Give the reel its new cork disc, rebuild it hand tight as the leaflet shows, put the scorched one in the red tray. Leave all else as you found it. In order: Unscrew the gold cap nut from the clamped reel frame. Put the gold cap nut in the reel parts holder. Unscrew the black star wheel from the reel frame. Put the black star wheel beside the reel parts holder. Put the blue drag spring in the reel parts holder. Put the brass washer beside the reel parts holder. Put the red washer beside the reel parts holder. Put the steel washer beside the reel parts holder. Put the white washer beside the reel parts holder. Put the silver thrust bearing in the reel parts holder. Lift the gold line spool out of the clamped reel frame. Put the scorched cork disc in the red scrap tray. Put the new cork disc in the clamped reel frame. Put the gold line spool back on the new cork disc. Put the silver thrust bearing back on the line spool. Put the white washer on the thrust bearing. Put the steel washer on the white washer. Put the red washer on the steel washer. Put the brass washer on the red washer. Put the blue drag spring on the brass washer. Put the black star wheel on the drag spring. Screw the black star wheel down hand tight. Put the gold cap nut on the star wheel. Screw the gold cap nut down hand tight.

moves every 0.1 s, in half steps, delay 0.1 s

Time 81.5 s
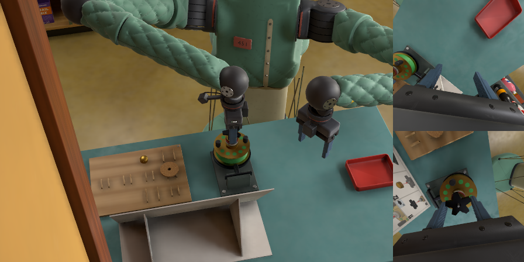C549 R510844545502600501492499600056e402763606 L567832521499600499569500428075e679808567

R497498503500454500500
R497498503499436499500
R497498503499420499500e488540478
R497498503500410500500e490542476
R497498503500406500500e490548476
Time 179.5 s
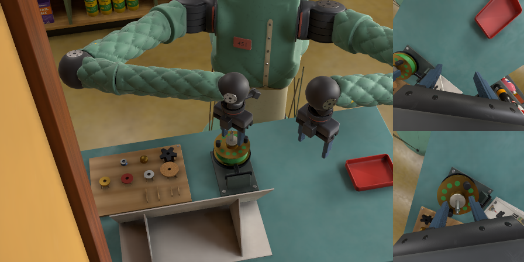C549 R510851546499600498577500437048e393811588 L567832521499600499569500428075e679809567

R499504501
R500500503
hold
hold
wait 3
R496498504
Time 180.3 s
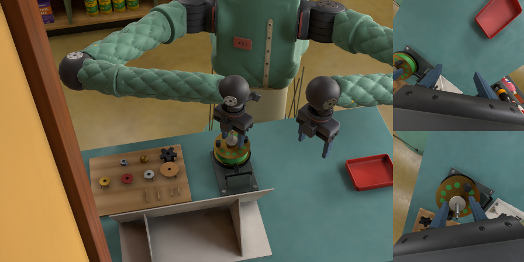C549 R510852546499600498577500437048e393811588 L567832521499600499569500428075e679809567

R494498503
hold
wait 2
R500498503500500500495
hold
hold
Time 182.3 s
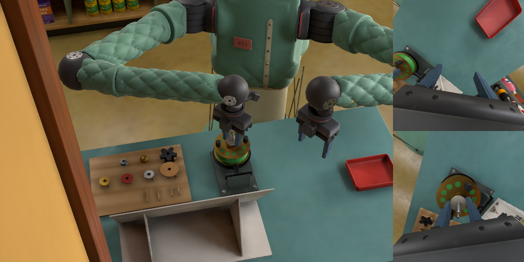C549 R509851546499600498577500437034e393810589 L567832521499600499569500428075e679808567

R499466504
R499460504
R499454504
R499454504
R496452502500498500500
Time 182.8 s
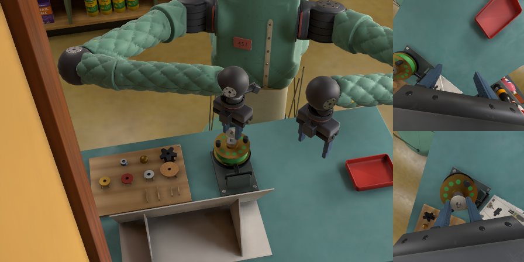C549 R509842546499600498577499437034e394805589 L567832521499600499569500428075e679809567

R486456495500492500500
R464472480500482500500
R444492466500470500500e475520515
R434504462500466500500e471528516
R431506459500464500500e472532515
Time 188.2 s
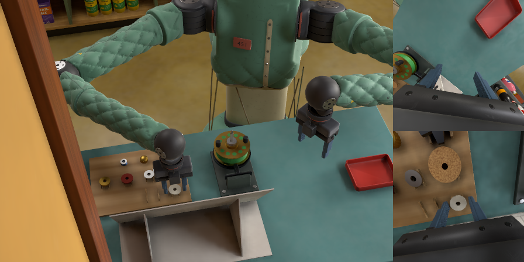C549 R465874517501600498599499517046e374832604 L567832521499600499569500428075e679809567

R502448504
R503444506
R509440508500504500500
R517438514500508500500
R529442522500516500500
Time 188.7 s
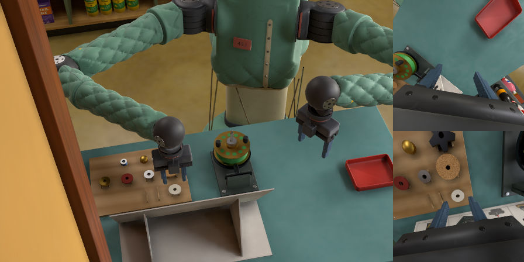C549 R466860518501600498599499515046e376825603 L567832521499600499569500428075e679809567

R539442529500522500503
R545442532500526500500e522468480
R549444533500526500496
R550446534500528500500
R550452534500528500500
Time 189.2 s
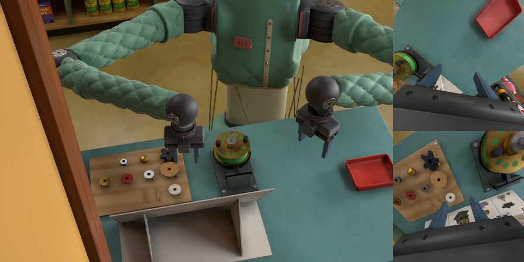C549 R479844527501600498599499490046e380816599 L567832521499600499569500428075e679808567

R550454534500528500496
R553460537500530500500
R557464538500532500500
R559472540501532499500e532474478
R560484538501534499500e532476478
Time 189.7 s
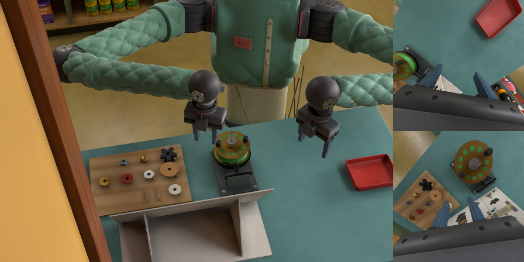C549 R494834537500600498592499461042e387808594 L567832521499600499569500428075e679808567

R562492540500534500500
R559502540500532500500
R553512537500530500500
R533530523501520499500
R512548511
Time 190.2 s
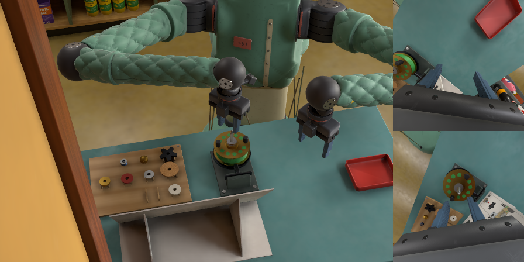C549 R509836546499600498578500438042e395804589 L567832521499600499569500428075e679808567

R499558504499502499500e494534494
R497554503499500499500e496530496
R499548504
R500534503
R500520500
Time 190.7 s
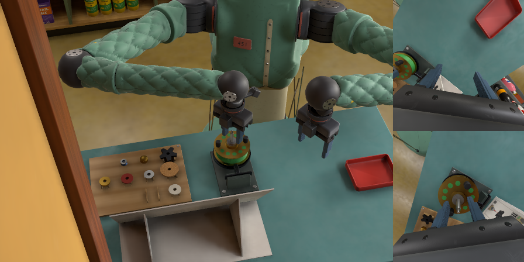C549 R510850546499600498577499437042e393811588 L567832521499600499569500428075e679808567

R500514503
R499506504
hold
hold
hold
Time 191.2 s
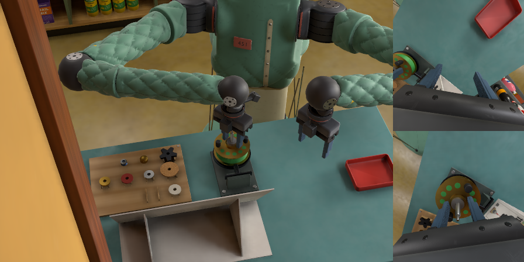C549 R510853546499600498577499437042e393812588 L567832521499600499569500428075e679808567

R500498503
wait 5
R497496503
hold
hold
R497498503
hold
hold
R499498501
R499500501500500500495
hold
hold
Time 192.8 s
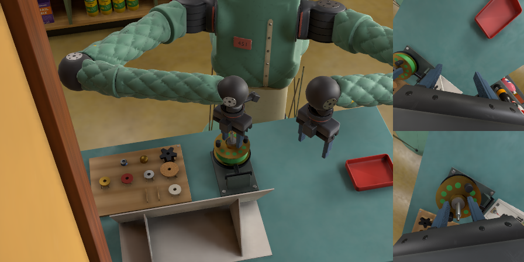C549 R509854546499600498577499437037e393812588 L567832521499600499569500428075e679809567

R499496501500500500495
hold
R499498501500500500495
hold
hold
R500498503499500499514
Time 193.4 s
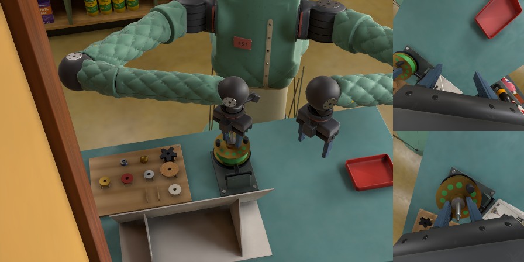C549 R509854546499600498577500437037e393812588 L567832521499600499569500428075e679809567

R500498503499500499505
hold
hold
R497496503
hold
hold
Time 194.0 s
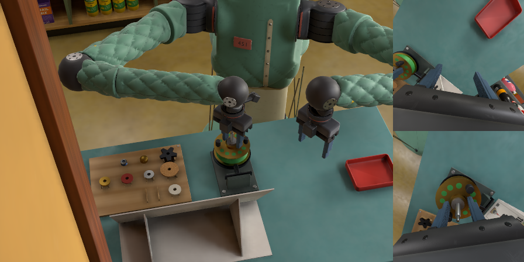C549 R509854546500600498577499437042e392812588 L567832521499600499569500428075e679809567

R499496501
R499494501500500500495
hold
hold
R499498501500500500495
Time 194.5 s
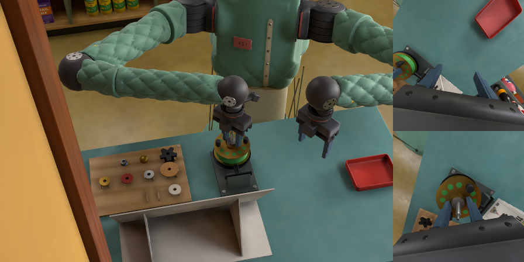C549 R509853546500600498577499437031e393812588 L567832521499600499569500428075e679809567

hold
R499498504500500500495
hold
R499496501500500500495
hold
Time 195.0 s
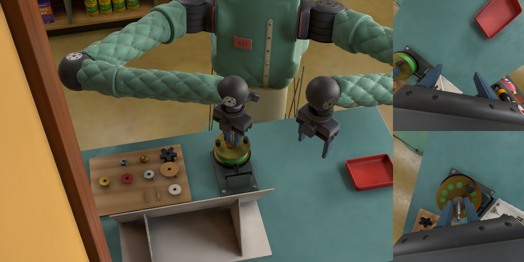C549 R509853546499600498577499437027e393812588 L567832521499600499569500428075e679809567

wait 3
R499496504
R499492504
R499486501
R499482501
R497476503
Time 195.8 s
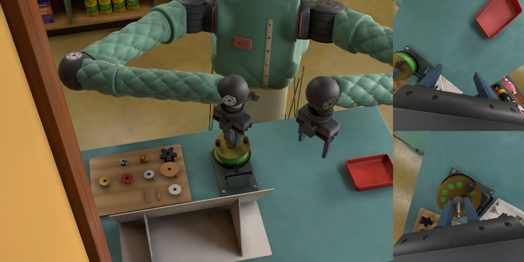C549 R509851546499600498577499437027e393811588 L567832521499600499569500428075e679808567

R499470501
R499464501
R500458503e507482498
R500454503e508480500
R497454503e507484498
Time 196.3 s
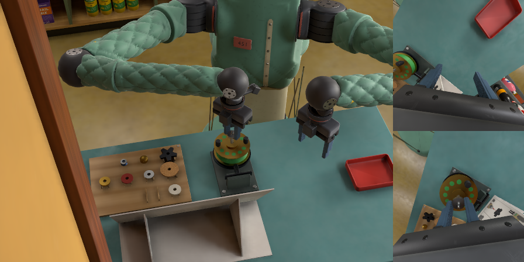C549 R509843546499600498577499437027e394806589 L567832521499600499569500428075e679808567

R493456502e501488501
R482456496
R459474485
R439490474
R427502472
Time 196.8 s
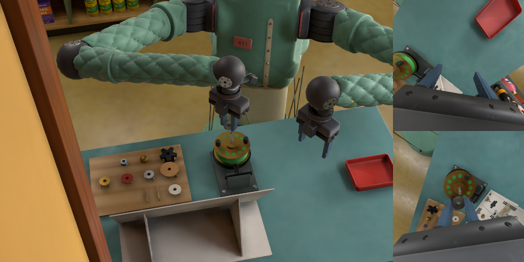C549 R503833544499600498577499437027e390804593 L567832521499600499569500428075e679808567

R424504472
R426504473e467520526
R424502472e468516528
R426500473e471518525
R426502473e472520523
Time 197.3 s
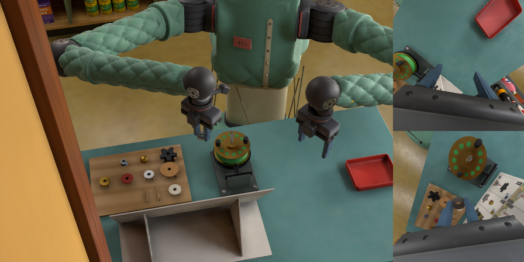C549 R483835535500600498577499437027e379808602 L567832521499600499569500428075e679808567

R429504473e476520522
R426506473e478520520
R429504473
R429502473
R427504475
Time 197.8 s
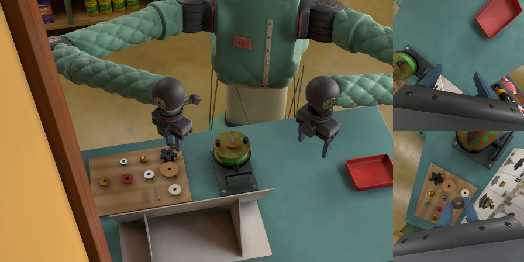C549 R463837527500600498577499437027e372812610 L566831521499600499569500428075e679808567

R429502473
R430502472
R430504472
R432510473e492510509
R433516475e493510507
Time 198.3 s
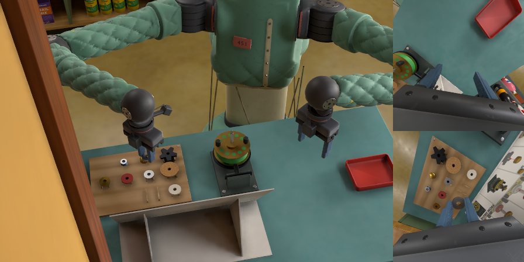C549 R443839519500600498577499437027e367815615 L566832521499600499569500428075e679808567

R442524477
R454532481
R466538487
R477538492
R487540496
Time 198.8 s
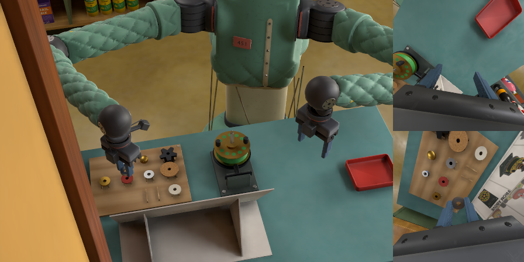C549 R429849513500600498577499437027e365820618 L566832521500600499569500428075e679808567

R493540499
R499538499
R501540499
R501542499
R500540500e503516494
